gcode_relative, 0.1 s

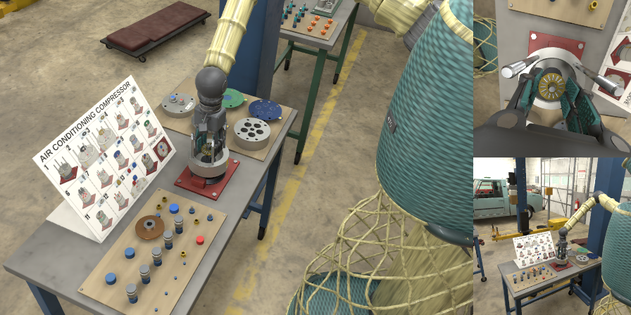R 628 -194 118, 1 1 -100, 89 -47 0, 45. Camera 570 759 991, -2 -72 -69, -100 -3 7

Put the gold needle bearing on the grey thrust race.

G91 G1 X0.0 Y0.3 Z-11.1 A0.0 B0.0 C0.0 S35.1
